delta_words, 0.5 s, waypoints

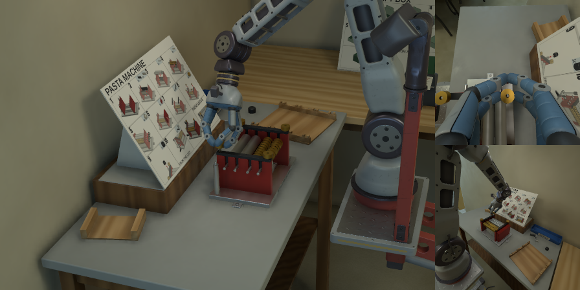R -36 820 1585, -19 86 -48, -93 -1 36, 0, tips 18 -5 145, 18 6 146, -18 17 146, -18 -18 146. Base. Camera 976, -2 46 89, 100 5 0

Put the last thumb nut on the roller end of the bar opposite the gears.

R away 3t500511494i500482491m500482493r500518493 B500500500
